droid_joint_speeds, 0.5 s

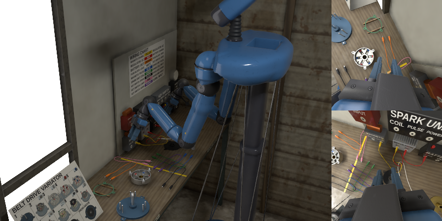R joints 0 0 128 15 -102 -24, 486 -160 243, 42 25 -87, 50 -86 0, 26. L joints -18 13 108 -31 -109 60, 533 181 225, 28 41 -87, 82 -57 0, 28. Torso joints 788. Base. Camera -475 1825 1256, 40 -82 -41, -90 -44 1

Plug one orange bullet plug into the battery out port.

[0.02, -0.01, 0.00, 0.02, 0.00, -0.01, 0.72, -0.02, 0.00, 0.00, -0.01, -0.01, 0.01, 0.70, 0.000, -0.003, 0.208, 0.003]
